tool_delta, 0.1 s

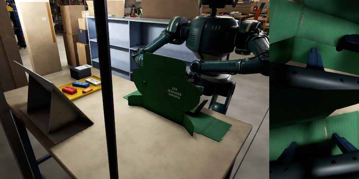R 106 511 881, -11 99 -12, -75 0 66, 104. L 263 496 828, -25 93 -26, -75 -2 66, 0. Base. Camera 527, 0 43 90, 100 1 0

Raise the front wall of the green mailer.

R494503513499498498501 L495499505500498500500 B500500500
